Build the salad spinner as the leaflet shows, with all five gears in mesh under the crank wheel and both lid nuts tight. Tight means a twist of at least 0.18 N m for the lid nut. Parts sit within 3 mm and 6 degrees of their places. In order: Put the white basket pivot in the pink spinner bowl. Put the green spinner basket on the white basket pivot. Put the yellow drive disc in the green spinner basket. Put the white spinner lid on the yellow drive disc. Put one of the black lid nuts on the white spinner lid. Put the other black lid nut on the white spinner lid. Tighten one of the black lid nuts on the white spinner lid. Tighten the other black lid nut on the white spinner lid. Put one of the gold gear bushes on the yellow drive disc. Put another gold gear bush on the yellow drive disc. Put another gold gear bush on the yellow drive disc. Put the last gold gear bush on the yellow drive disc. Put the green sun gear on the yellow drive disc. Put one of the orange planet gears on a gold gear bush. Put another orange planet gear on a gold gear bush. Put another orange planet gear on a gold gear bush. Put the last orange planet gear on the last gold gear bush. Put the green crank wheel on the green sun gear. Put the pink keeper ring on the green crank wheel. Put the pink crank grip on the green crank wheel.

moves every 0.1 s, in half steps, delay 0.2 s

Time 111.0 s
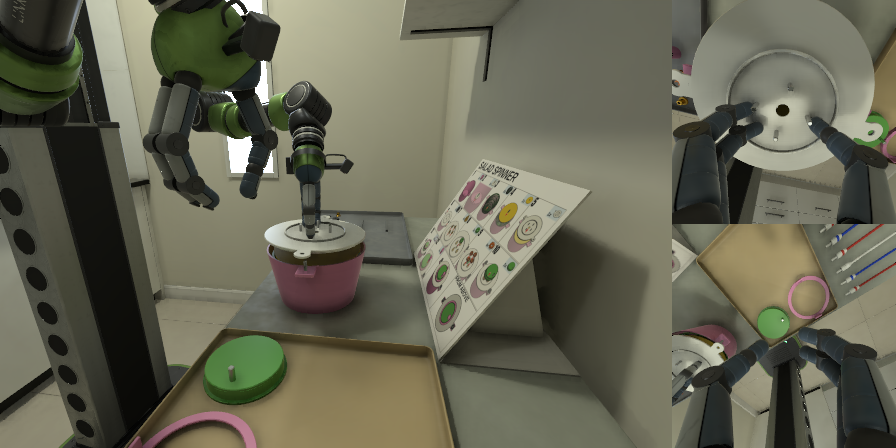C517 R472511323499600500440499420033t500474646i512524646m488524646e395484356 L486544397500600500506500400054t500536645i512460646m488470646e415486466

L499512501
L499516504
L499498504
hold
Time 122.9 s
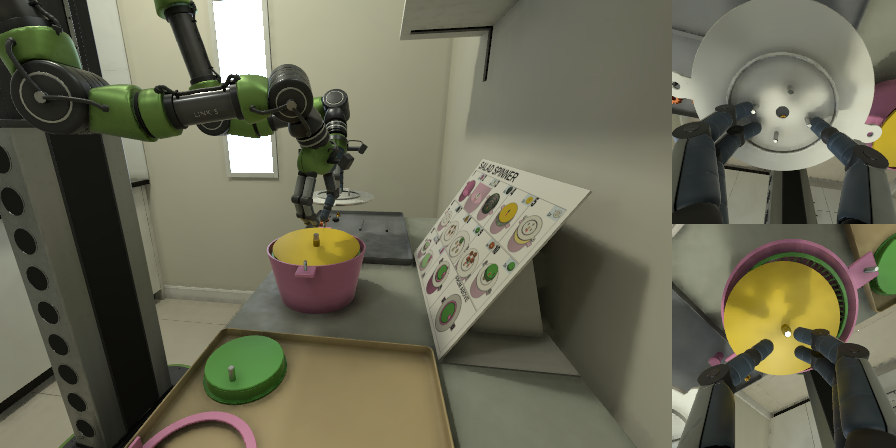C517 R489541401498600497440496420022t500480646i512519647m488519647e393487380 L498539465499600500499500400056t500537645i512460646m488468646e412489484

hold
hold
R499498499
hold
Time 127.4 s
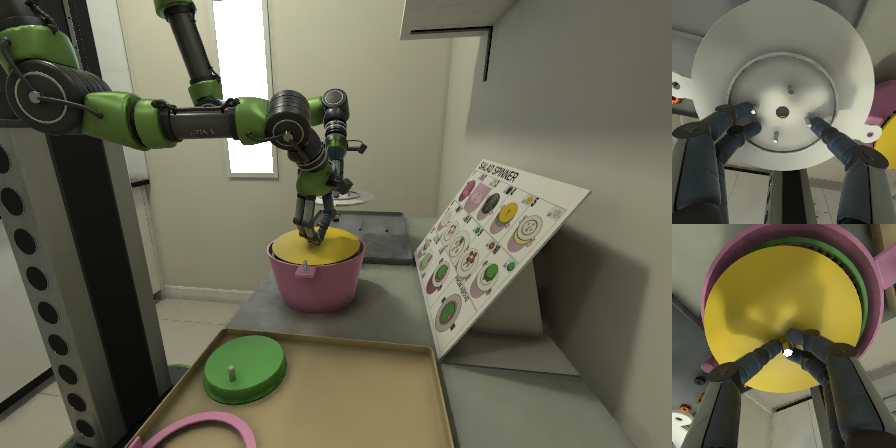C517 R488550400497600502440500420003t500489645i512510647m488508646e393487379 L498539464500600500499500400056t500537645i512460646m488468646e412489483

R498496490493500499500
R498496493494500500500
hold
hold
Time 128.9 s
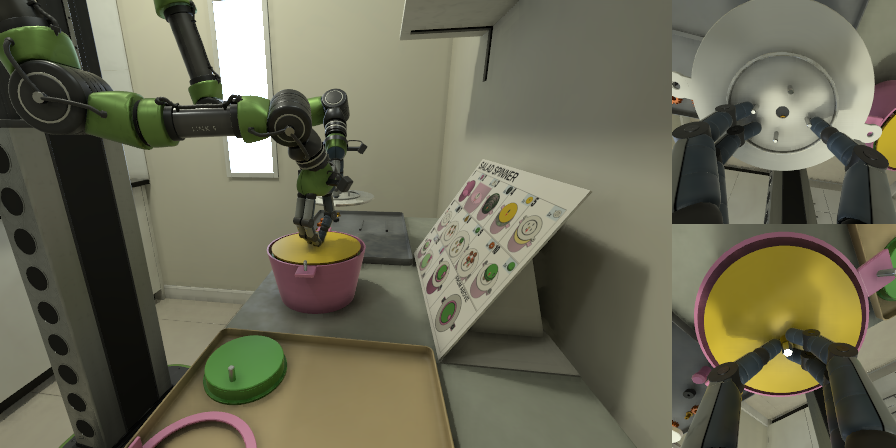C517 R488551398497600494440493421003t500489645i512510647m488508646e393487379 L498539464500600500499500400056t500537645i512460646m488468646e412489483

R497508500
hold
hold
hold
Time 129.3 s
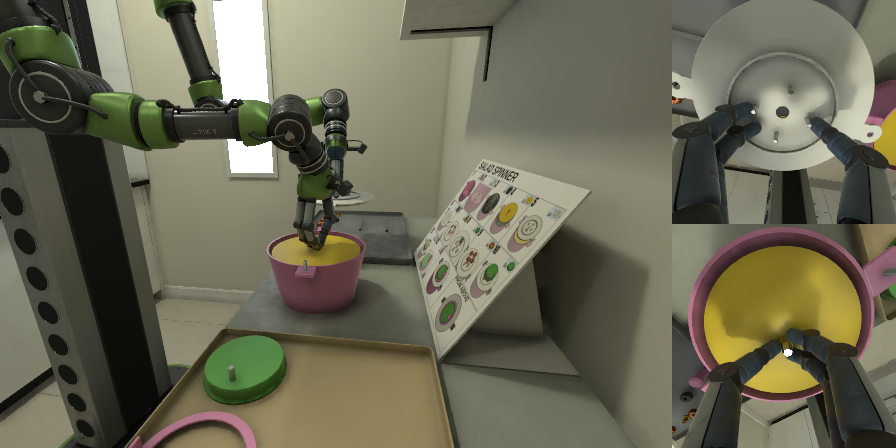C517 R488553398497600494440493421003t500489645i512510647m488508646e393487380 L498539464500600500499500400056t500537645i512460646m488468646e412489483

Rt500504498i500495498m500498499
R497498500500498500500t500501500i500499500m500499500
R497496500500500500500t500499500i500501500m500501500
Rt500497500i500502500m500503500
R499498499t500496500i500504500m500504500
Rt500494500i500505500m500507500
Rt500493500i500508499m500511500
R499496499i500505499m500508500
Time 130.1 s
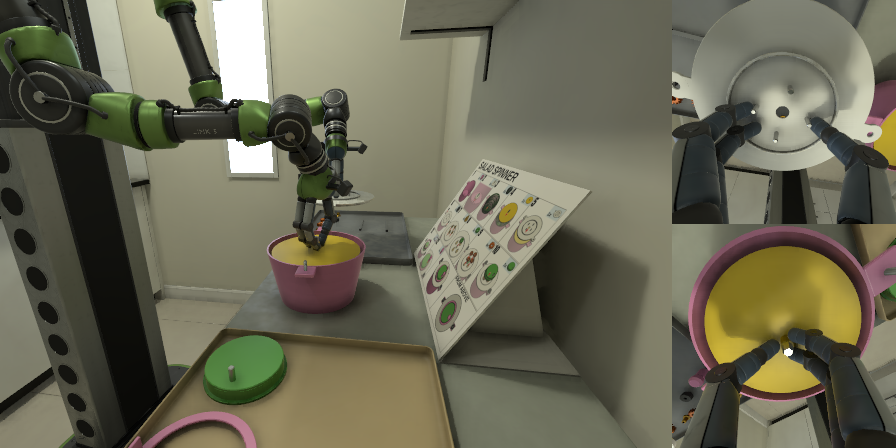C517 R488553398497600494440493421009t500486645i512514647m488511646e393487380 L498539464500600500499500400056t500537645i512460646m488468646e412489483

R497490500
R497482500i500501500m500501500
R497470500
R497462500
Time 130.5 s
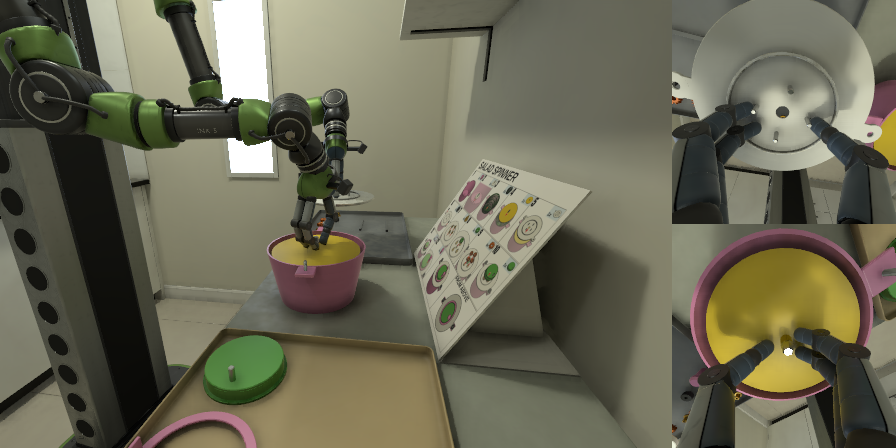C517 R488552398497600494440493421022t500480645i512519646m488519646e393487380 L498539464500600500499500400056t500537645i512460646m488468646e412489483

R497460500
R497466500
R499476499
R499486499
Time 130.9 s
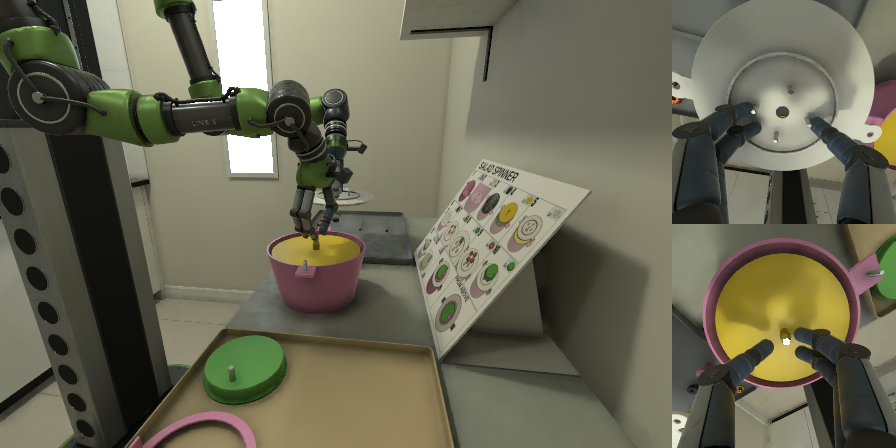C517 R488546398497600494440493421022t500480645i512519646m488519646e393487379 L498539464500600500499500400056t500537645i512460646m488468646e412489483

hold
hold
hold
R495482493t500494500i500506500m500506500
R494466483 L497498500500498500500
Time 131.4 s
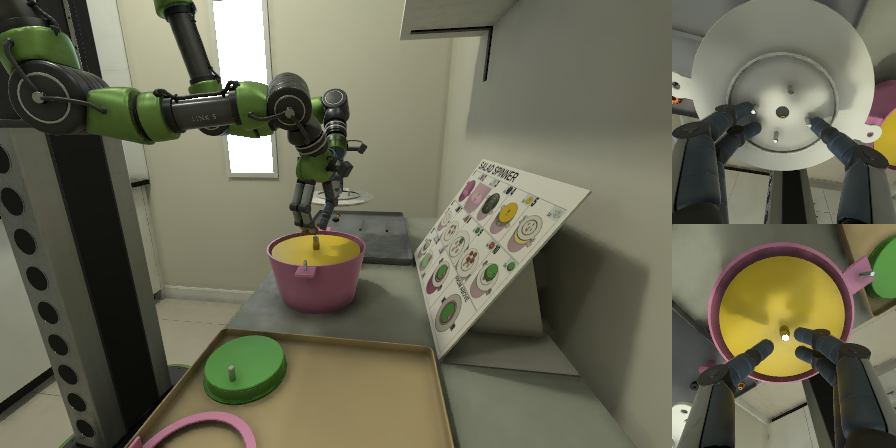C517 R488544398497600494440493421022t500480645i512519646m488519646e393487379 L498539464500600500499500400056t500537645i512460646m488468646e412489483

R486454452501500499500m500505500 L497498500500500500500
R481454420503500500500
R475454394503500500500
R472454382503500500500
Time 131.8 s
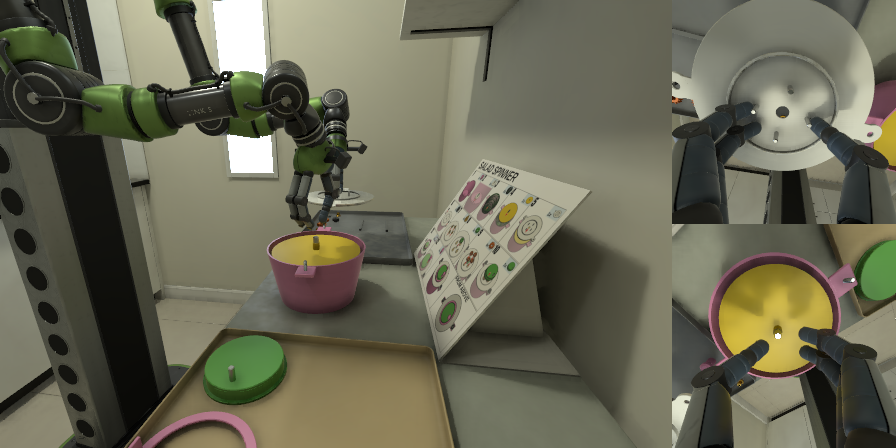C517 R487539394498600494440494421033t500474645i512525646m488524646e392487379 L498539464500600500499500400056t500537645i512460646m488468646e412489483

R470454378503500500500
R470454378501500499500
R470454378501500499500
R470454378501500499500
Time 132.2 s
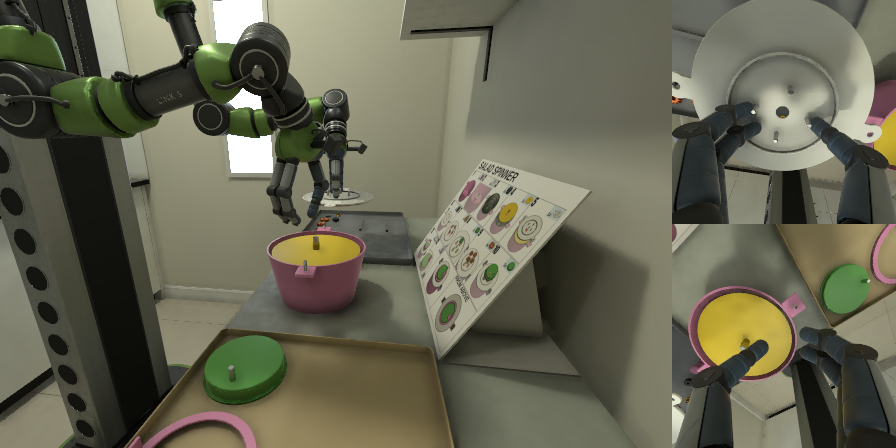C517 R483531375498600496440496420034t500474645i512525646m488525646e389488374 L498539464500600500499500400056t500537645i512460646m488468646e412489483

R470452378503500500500
R472452377
R472452377503500500500
R470454378
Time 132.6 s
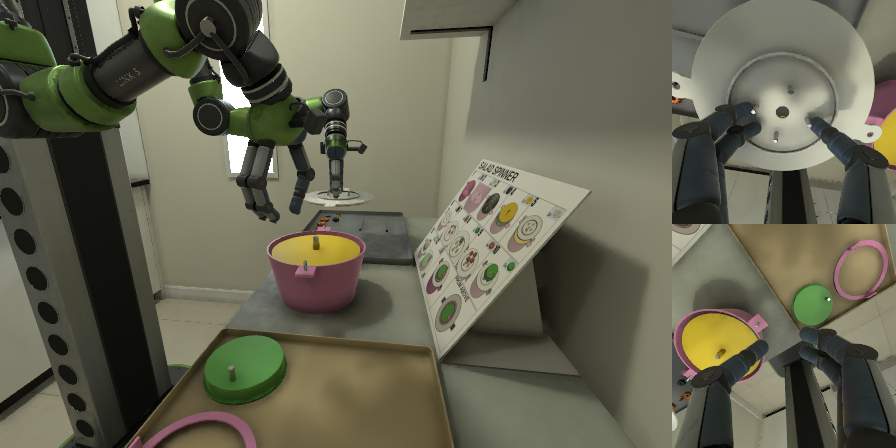C517 R479524355499600498440498420034t500474645i512525646m488525646e388488369 L498539464500600500499500400056t500537645i512460646m488468646e412489483

R472456385501500499500
R474458395
R478466415
R483474438500500500500 L497496500500498500500
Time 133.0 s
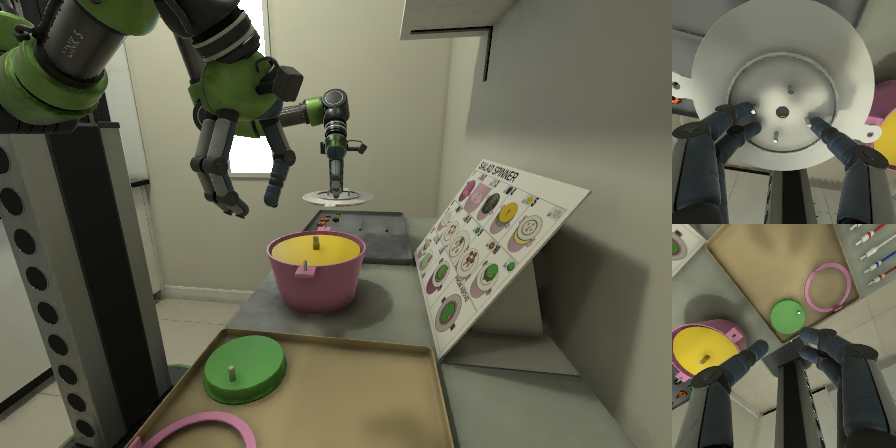C517 R474516335500600499440500420034t500474645i512525646m488525646e391486362 L498539464500600500499500400056t500537645i512460646m488468646e412489483

R490484464
L497498497500500500500
L495498482
L493500461500500500500
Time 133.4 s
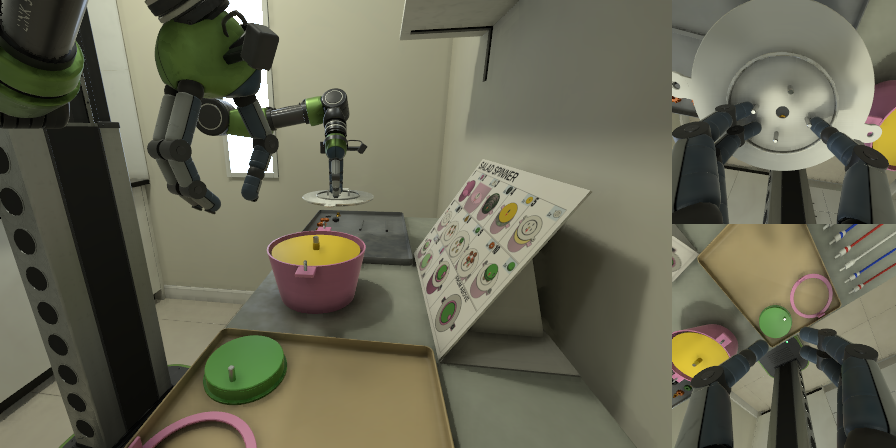C517 R472513325500600500440500420034t500474645i512525646m488525646e393485357 L498539464500600500500500400056t500537645i512460646m488468646e412489483

L487500431500498500500
L482500407499496499500
L479500389500494497500
L477500379
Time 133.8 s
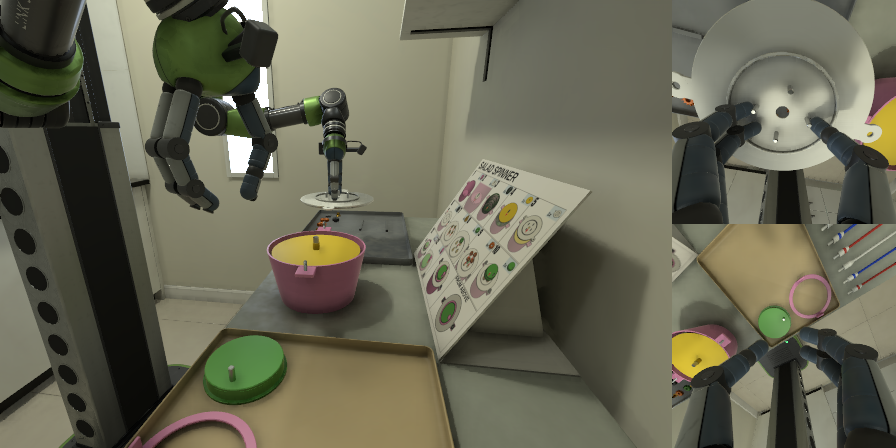C517 R472512324500600500440500420034t500474645i512525646m488525646e394484357 L497540457499600501500501400056t500537645i512460646m488468646e411489482

L476500375499494499500
L474500374
L476500372499494499500
L476500372
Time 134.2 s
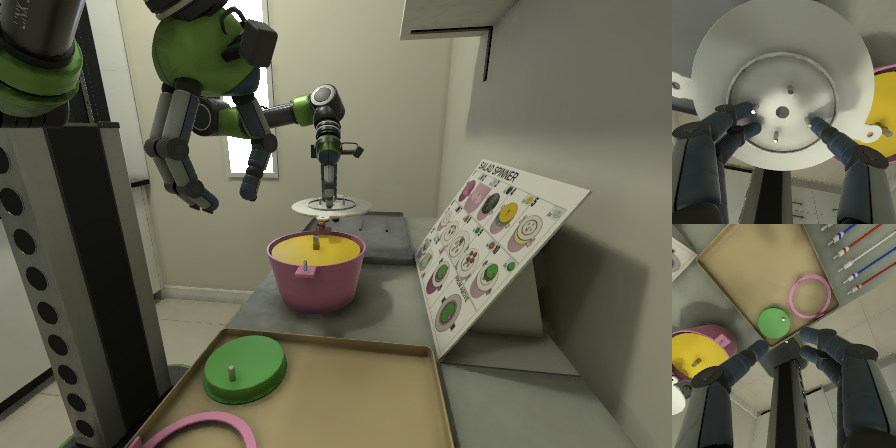C517 R472512324500600500440500420034t500474645i512525646m488525646e394484357 L493540437500600501503501400056t500537645i512460646m488468646e410489479

L476500372499494499500
L476500375
L478500382499494499500
L478502393
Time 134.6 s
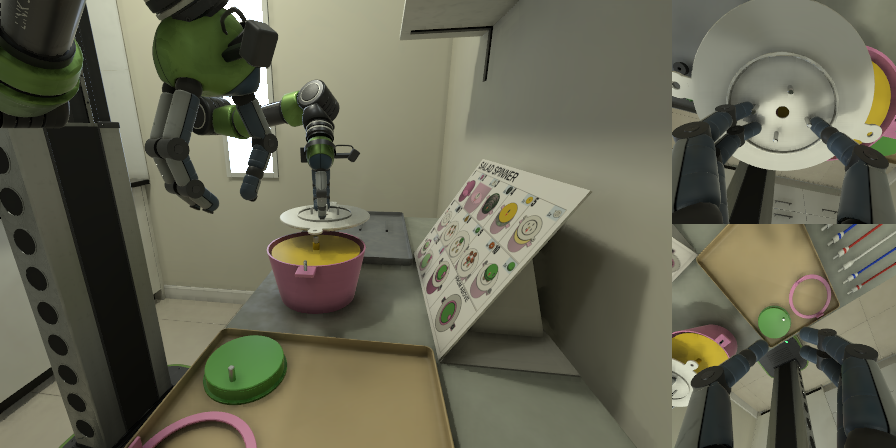C517 R472512324500600499440500420034t500474645i512525646m488525646e394484357 L490540415500600501506501400056t500537645i512460646m488468646e411489474

L484508423
L489516452
L495514479
L497510492
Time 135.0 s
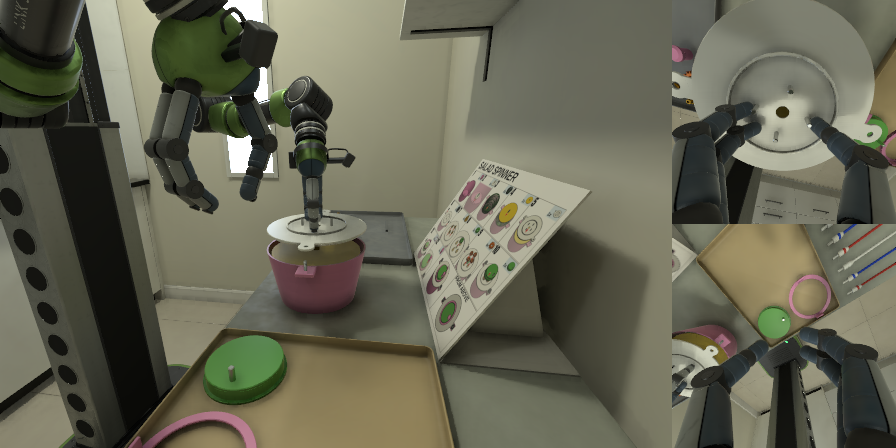C517 R472512324500600500440500420034t500474645i512525646m488525646e394484357 L487542399501600501508501400056t500537645i512460646m488468646e414487467

hold
hold
hold
hold
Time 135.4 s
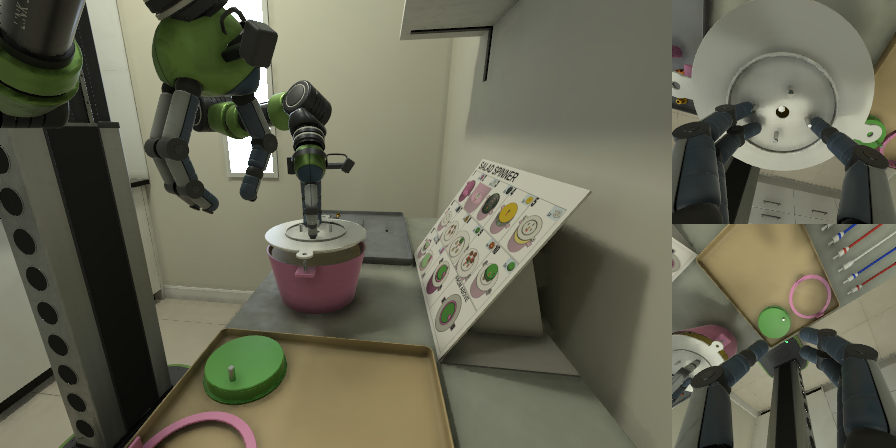C517 R472512324500600500440500420034t500474645i512525646m488525646e394484357 L486544396501600501508501400056t500537645i512460646m488468646e415486466

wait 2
L499498504
R499498504 L497498506
hold
R499498504 L499498504
R499498504
hold
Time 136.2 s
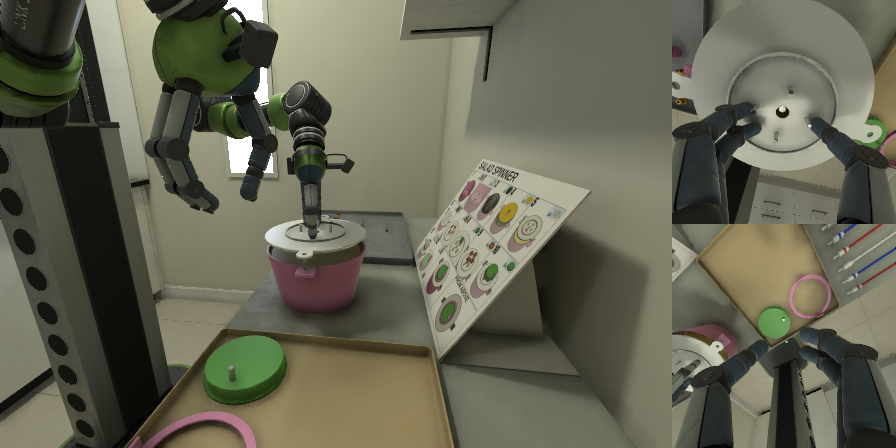C517 R472512324500600500440500420034t500474645i512525646m488525646e394484357 L486544397501600501508501400056t500537645i512460646m488468646e415486466

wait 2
L497500503
L497504503
L497508503
L499510501
L499512501
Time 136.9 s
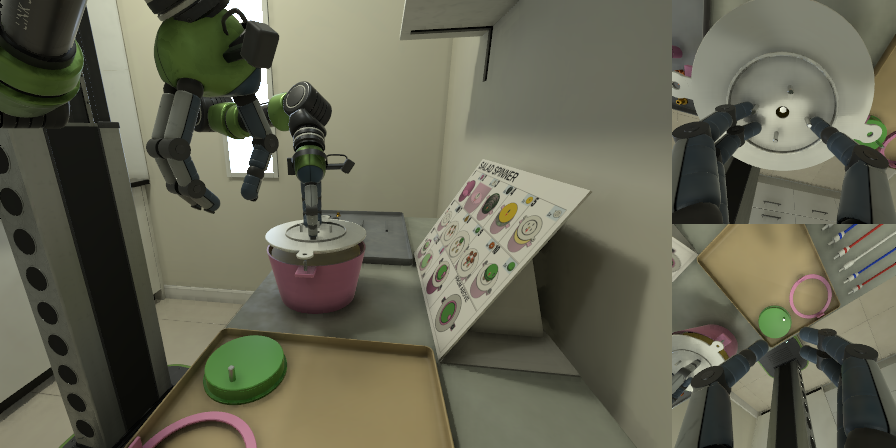C517 R472512325500600500440500420034t500474645i512525646m488525646e394484357 L486544397501600501508501400056t500537645i512460646m488468646e415487466

L499512501
L499512501
L499510501
L499510501
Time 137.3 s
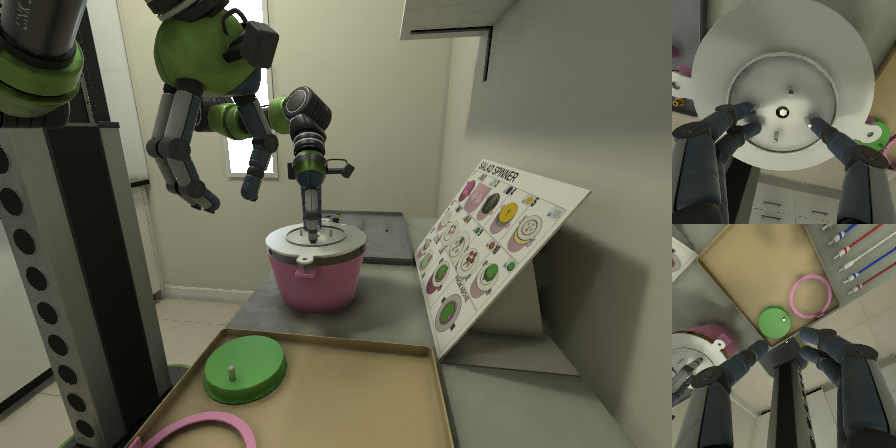C517 R472512325500600500440500420034t500474645i512525646m488525646e394484357 L486546397501600501508501400056t500537645i512460646m488468646e415486466

L499510501
L499512501
L499512501
L497510503
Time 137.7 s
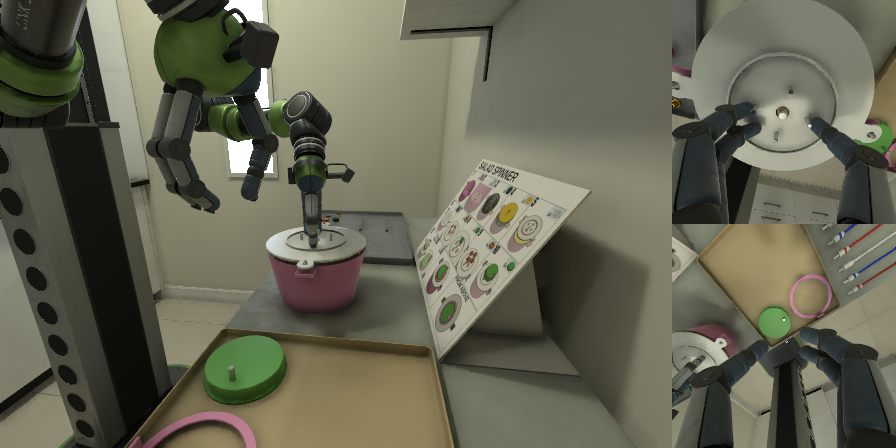C517 R472512325500600500440500420034t500474645i512525646m488525646e394484357 L486549397501600501508501400056t500537645i512460646m488468646e415486466

L497506503
hold
hold
L497502503500498500500t500495500i500507500m500501500
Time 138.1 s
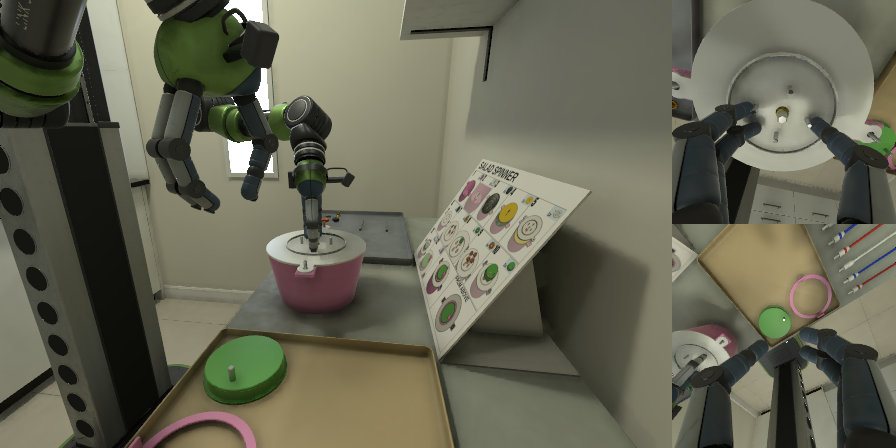C517 R472512325500600500440500420034t500474645i512525646m488525646e394484357 L486550397501600501508500400056t500537645i512460646m488468646e415486466

Lt500498500i500502500
Lt500501500i500499500m500499500
L497500503t500503500i500498500m500497500
L497482503t500504500i500496500m500495500
L498464509t500505500i500495500m500493500
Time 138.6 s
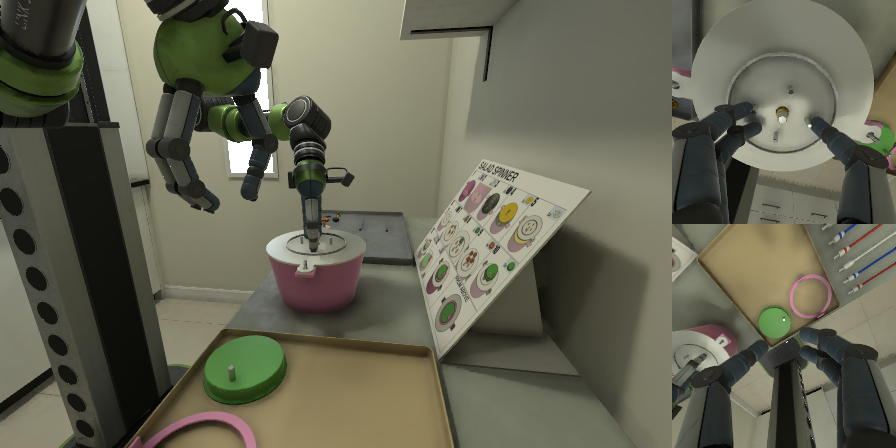C517 R472512325500600500440500420034t500474645i512525646m488525646e394484357 L486550397501600501509500400057t500538645i512458646m488468646e415486466

L502456537t500508500i500494500m500489501
L505462572501500501500t500506500i500498500
L506476606
L507486626i500501500m500497500
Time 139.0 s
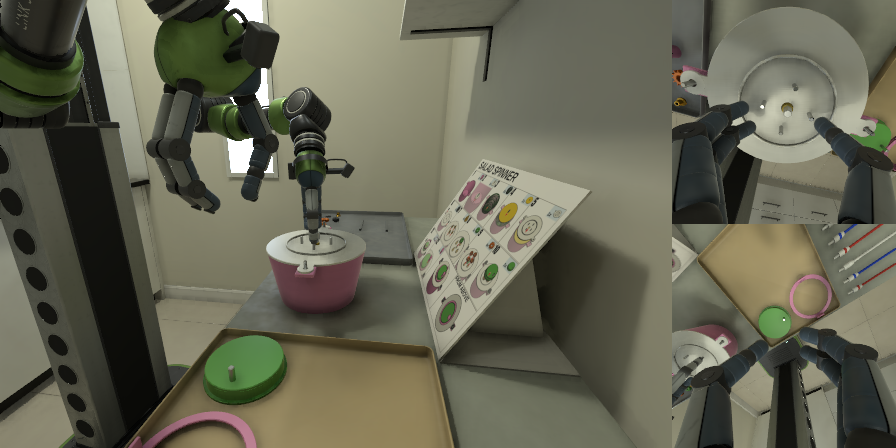C517 R472513324500600500440500420034t500474645i512525646m488525646e394484357 L487545400501600501509501400071t500544645i512453646m488459646e414487467

L508494634503500500500i500501500
L508498637504498501500
L509500638
L509502638504498501500
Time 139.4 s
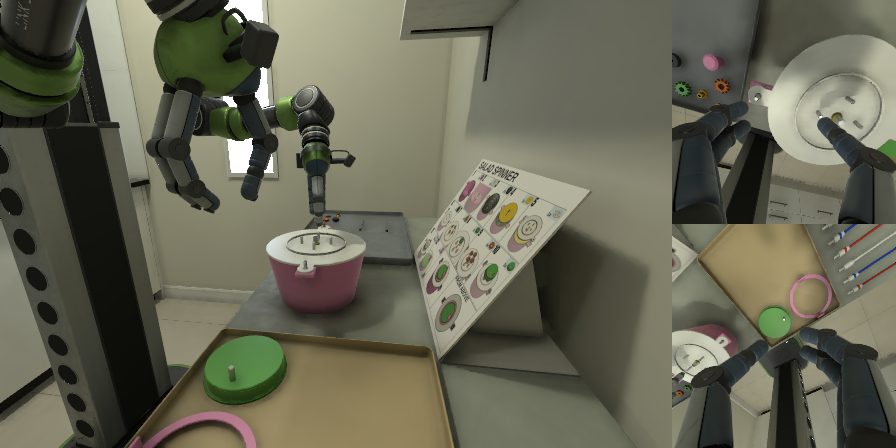C517 R472512325500600500440500420034t500474645i512525646m488525646e394484357 L488543420501600501509501400075t500547645i512454646m488455647e409489474

L508512637
L506526633
L507548626504498501500
L507566617
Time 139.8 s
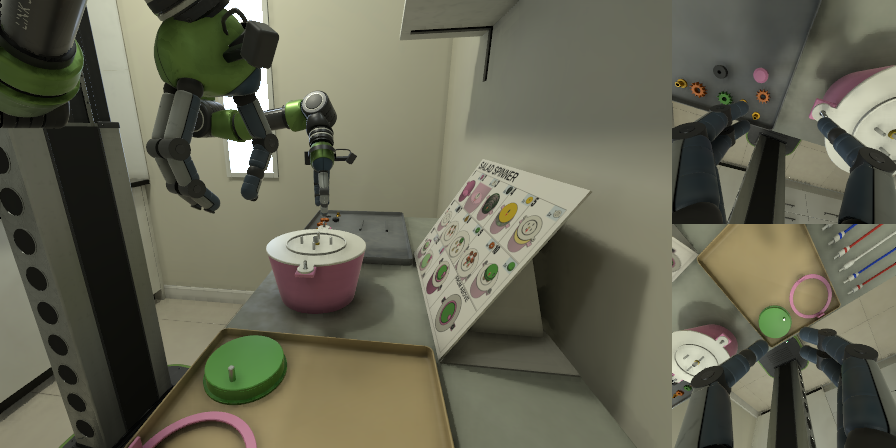C517 R472512325500600500440500420034t500474645i512525646m488525646e394484357 L490544443500600503510503401075t500547645i512454646m488455647e405490480

L505580610
L505586605
L506586589503500500500
L503580571
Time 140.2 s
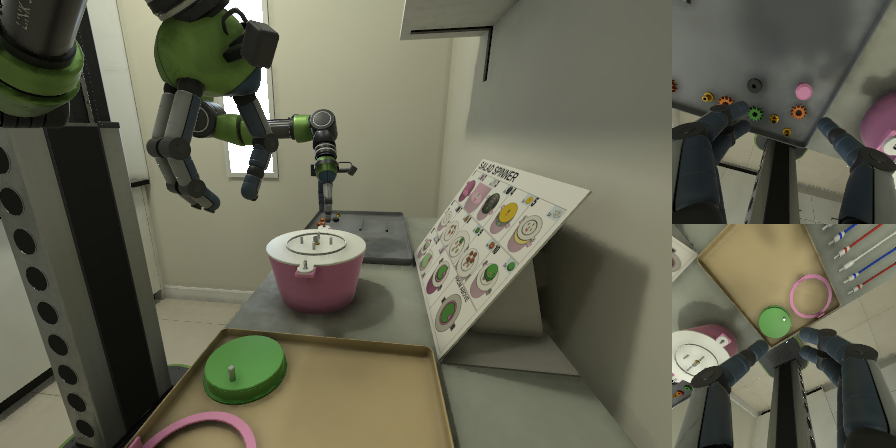C517 R472512325500600500440500420034t500474645i512525646m488525646e394484357 L491555462499600504511504401075t500547645i512454646m488455647e404490483

L501566544
L498550523
L498532509
L499516501501498499500
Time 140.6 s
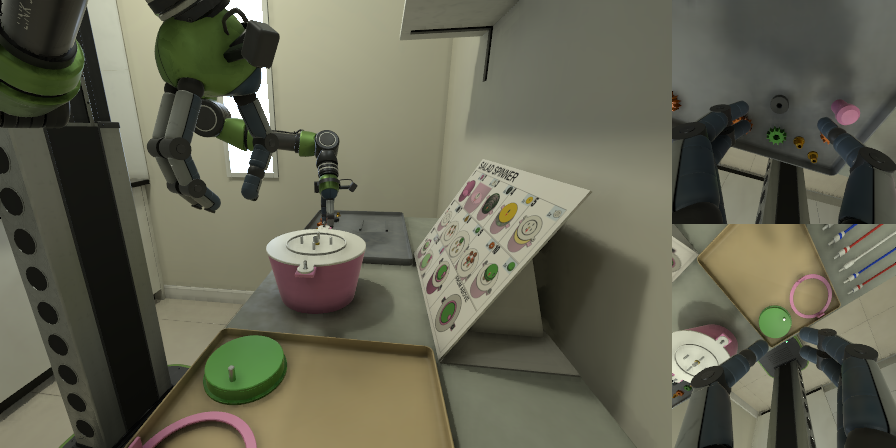C517 R472512325500600500440500420034t500474645i512525646m488525646e394484357 L492568473499600504511505401075t500547645i512454646m488455647e407490484

hold
hold
L499500501
hold
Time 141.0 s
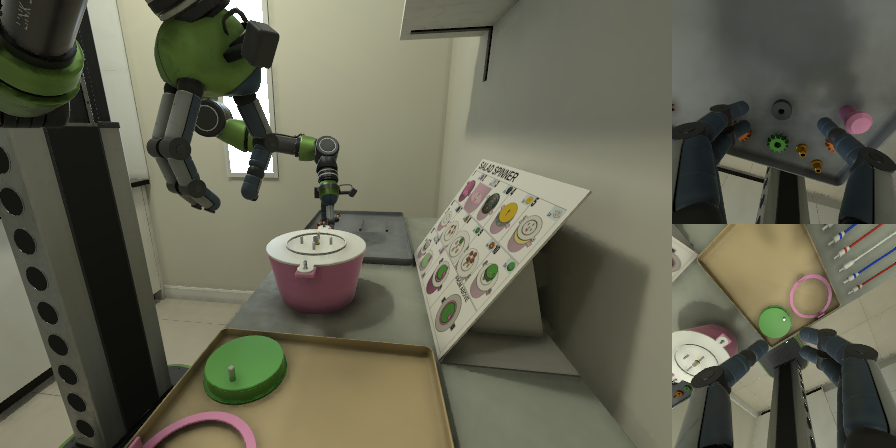C517 R472512325500600500440500420034t500474645i512525646m488525646e394484357 L492571473499600505512505401075t500547645i512454646m488455647e407490485

hold
Lt500491500i500509500m500508500
Lt500487500i500512500m500512500
Li500512500m500512500
L497498500500502500500t500488500i500512500m500512500
Lt500490500i500512500m500511500
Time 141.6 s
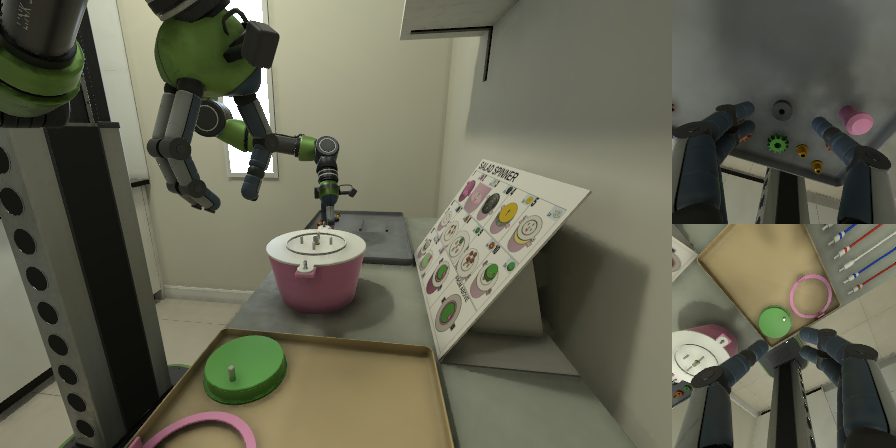C517 R472512325500600500440500420034t500474645i512525646m488525646e394484357 L492572474499600505512505401058t500538645i512462646m488462647e407490485

L497498500500500500500t500497500i500502500m500502500
Lt500498500i500502500m500502500
L499500501500500500500t500499500i500501500m500501500
Lt500494499i500505499m500505499
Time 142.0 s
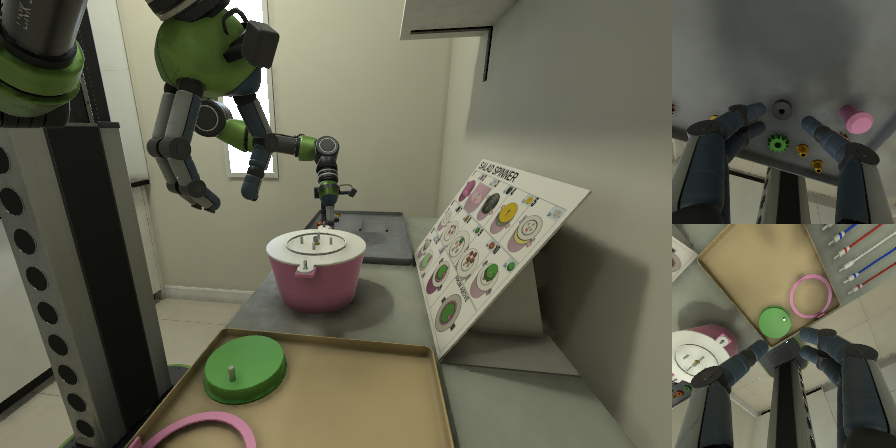C517 R472512325500600500440500420034t500474645i512525646m488525646e394484357 L492571474499600505511505401040t500529645i512471647m488472647e407490485

L500502500t500499500i500501500m500501500
L500514503t500496499i500503499m500503499
L502526504t500500501i500502500m500501500
L500532506t500498500i500502500m500502500
L499528501t500495499i500504500m500504500
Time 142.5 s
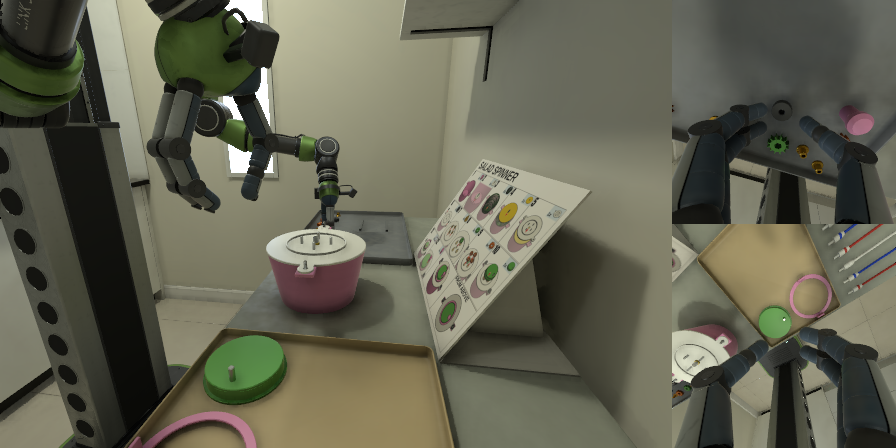C517 R472512325500600500440500420034t500474645i512525646m488525646e394484357 L492572474499600505511505401035t500526645i512474646m488474646e408490485

L499518501t500501500i500500501m500500501
L497510500
Lt500503501
hold
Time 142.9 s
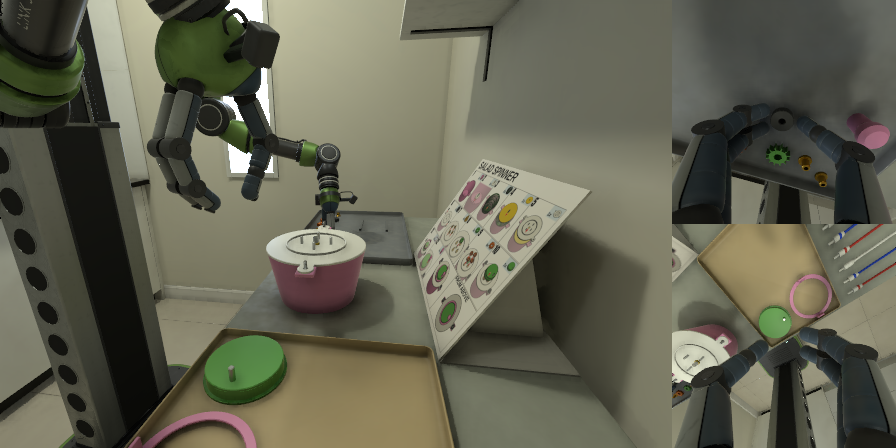C517 R472512325500600500440500420034t500474645i512525646m488525646e394484357 L492577474499600505511505401028t500523645i512477646m488477646e410489485

Lt500502501
hold
Lt500503501
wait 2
Lt500496501i500506500m500506500
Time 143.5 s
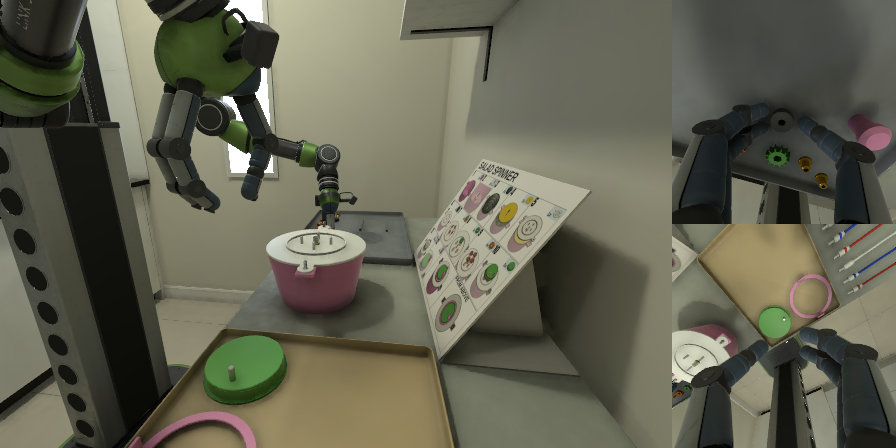C517 R472512325500600500440500420034t500474645i512525646m488525646e394484357 L492577474499600505511505401031t500524645i512476647m488475647e410489485

hold
Lt500496500
Lt500494500i500506500m500506500
Lt500494500i500506500m500506500
Li500506500m500506500
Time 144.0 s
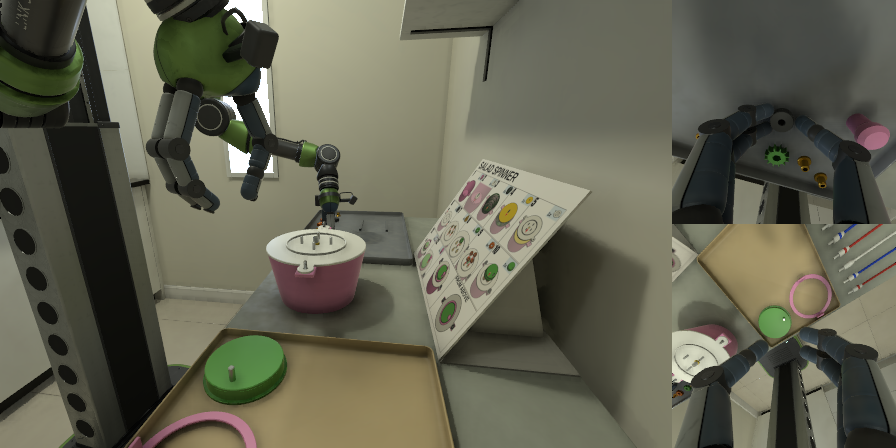C517 R472512325500600500440500420034t500474645i512525646m488525646e394484357 L492577474499600505511505401023t500521646i512481647m488481647e410489485

Lt500498499i500502499m500502499
Lt500495498i500504498m500504498
Lt500491496i500506497m500506497
Lt500490496i500507497m500507497
hold
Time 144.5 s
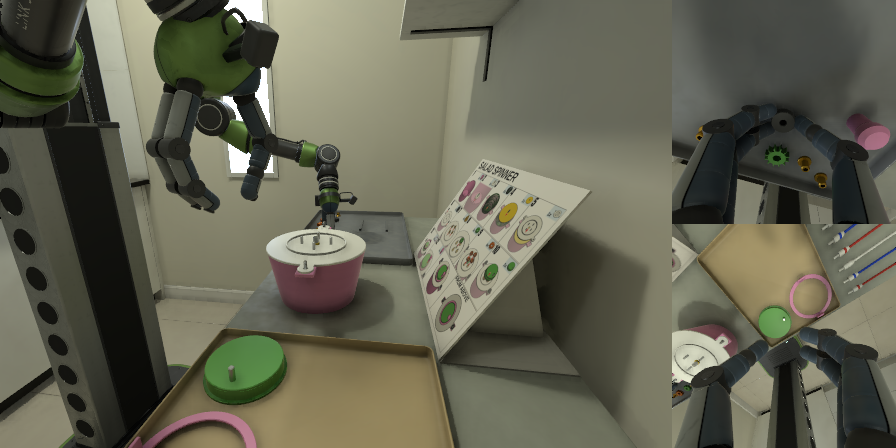C517 R472512325500600500440500420034t500474645i512525646m488525646e394484357 L492577474499600505511505401018t500519646i512484647m488484647e410489485

L499496501
L499478501
L499456499
L497430486
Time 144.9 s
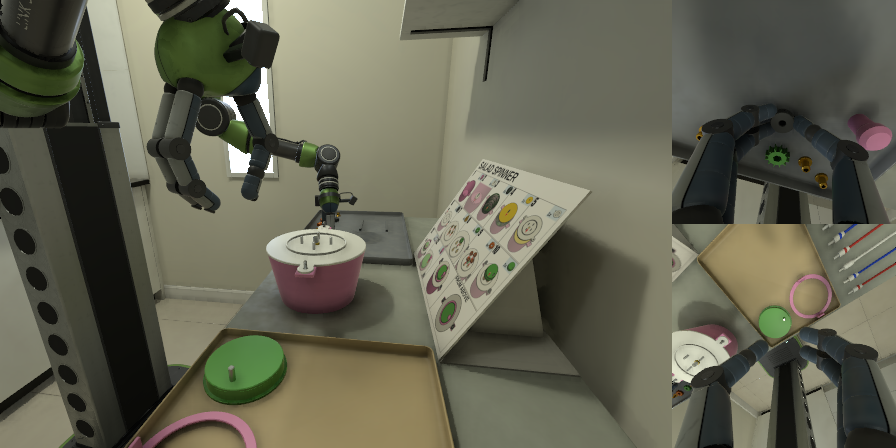C517 R472512325500600500440500420034t500474645i512525646m488525646e394484357 L492577474499600505511505401016t500518645i512484647m488484647e410489485

L494410468
L491404438
L489406411
L488412394
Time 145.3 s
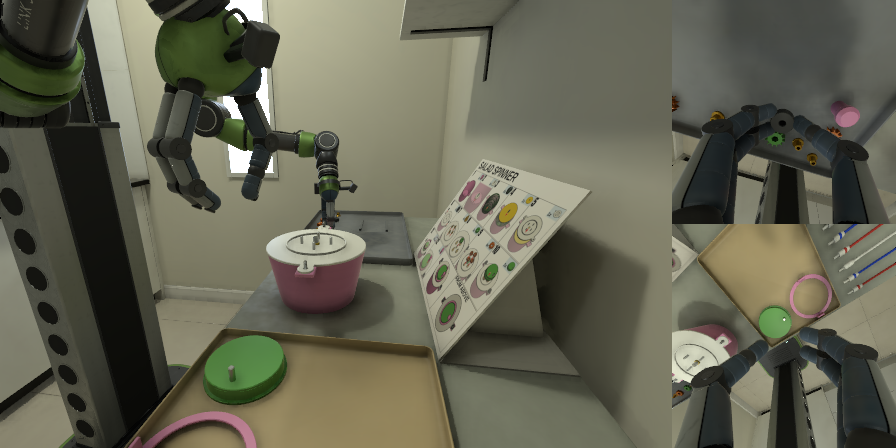C517 R472512325500600499440500420034t500474645i512525646m488525646e394484357 L492566471500600505511505401016t500518645i512484647m488484647e407490484

L489414387
L486422382
L486430376
L485448370
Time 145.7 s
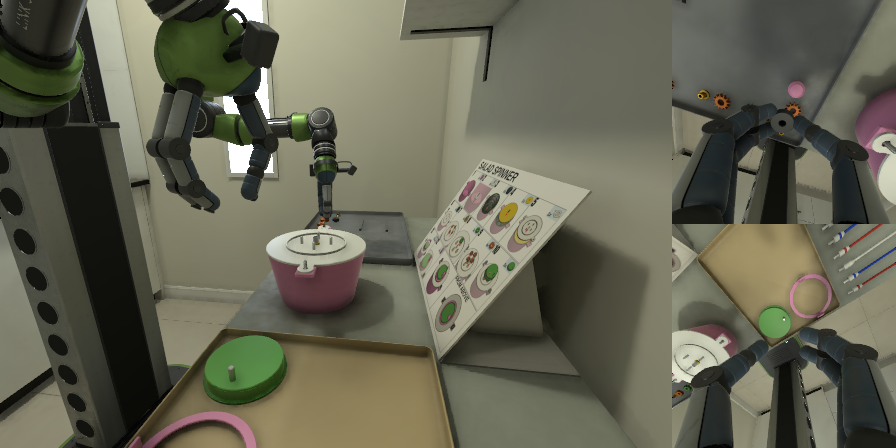C517 R472512325500600500440500420034t500474645i512525646m488525646e394484357 L491551454500600506511506401016t500518645i512484647m488484647e404490482

L485466365
L484480361
L483490358
L485492356
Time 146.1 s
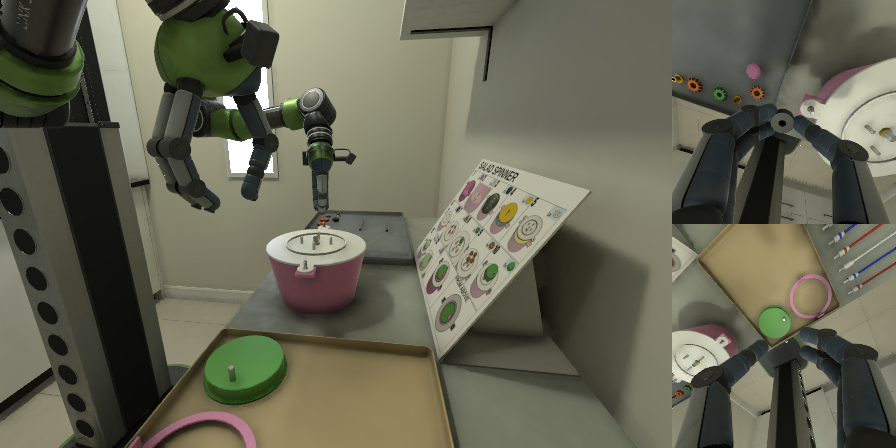C517 R472512325500600499440500420034t500474645i512525646m488525646e394484357 L489543432499600506511506401016t500518645i512484647m488484647e406490478

L483494358
L485494359
L485494359
L485494359
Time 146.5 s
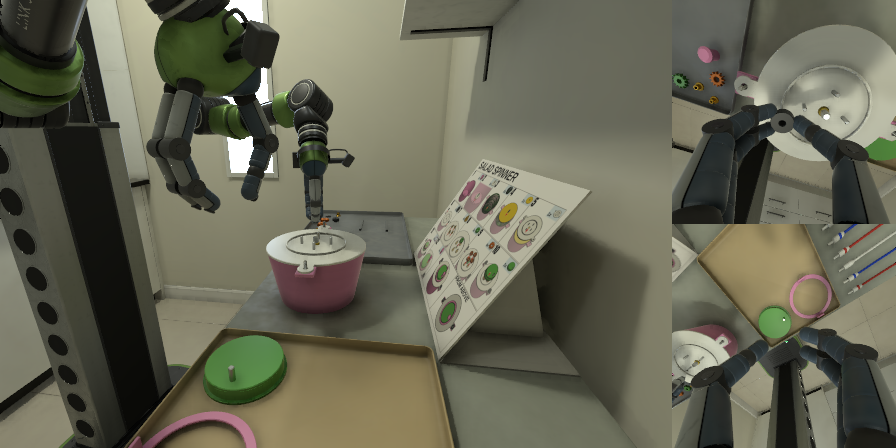C517 R472512325500600499440500420034t500474645i512525646m488525646e394484357 L486542408499600506511506401016t500518645i512484647m488484647e412488471

L483494358
L484494363
L484496375
L489504406
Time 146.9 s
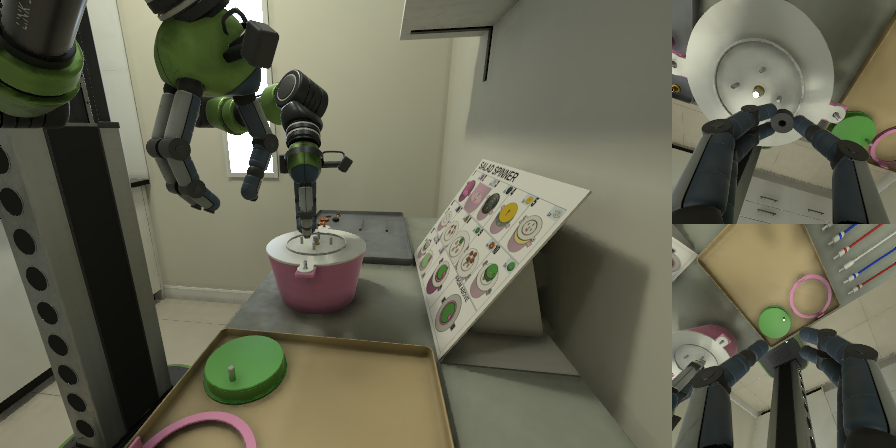C517 R472512325500600499440500420034t500474645i512525646m488525646e394484357 L484542384499600506511506401016t500518645i512484647m488484647e418484459

L492510441
L494512471
hold
hold
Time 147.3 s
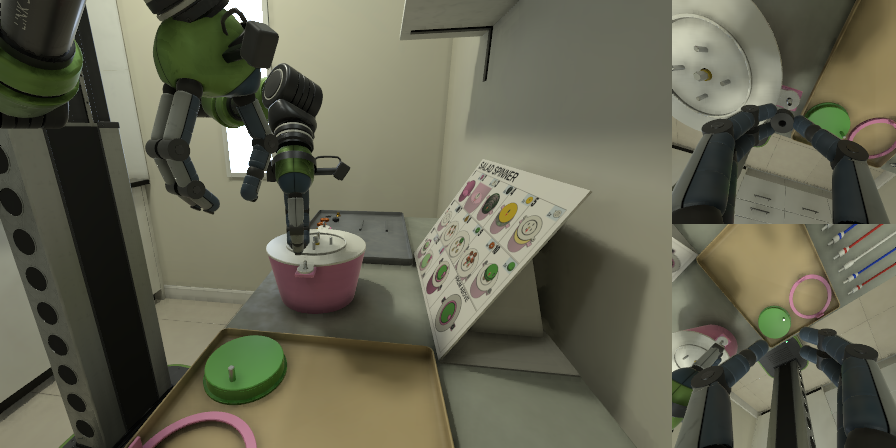C517 R472513324500600500440500420034t500474645i512525646m488525646e394484357 L483543369499600506511506401016t500518645i512484647m488484647e423478448

hold
hold
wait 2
L500500503
L504504504
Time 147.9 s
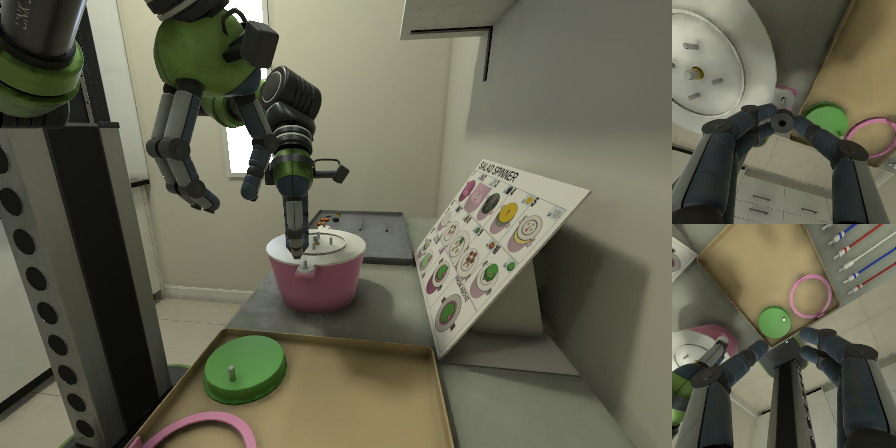C517 R472513324500600500440500420034t500474645i512525646m488525646e393484357 L482543368499600505511505401016t500518645i512484647m488484647e424477447

L509506505
L510506504
L510506504
L509508502
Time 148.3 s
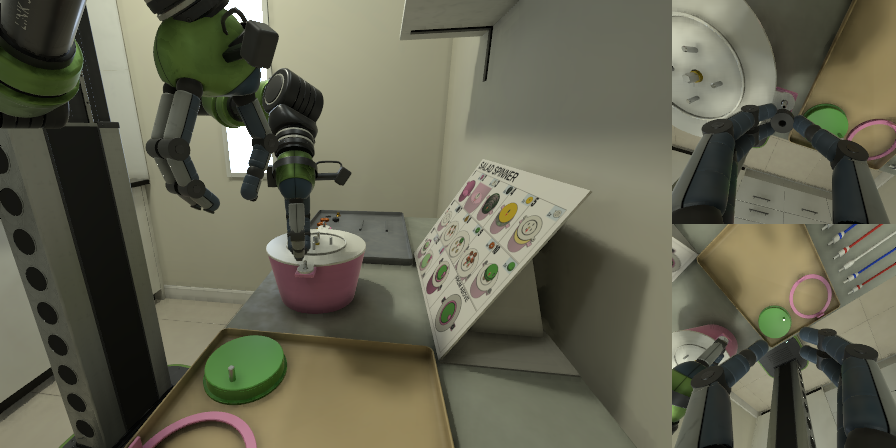C517 R472512325500600500440500420034t500474645i512525646m488525646e394484357 L483544368499600505511506401016t500518645i512484647m488484647e424477447

L507510504
L504510504t500492498i500508498m500508498
L502510504
L500510503
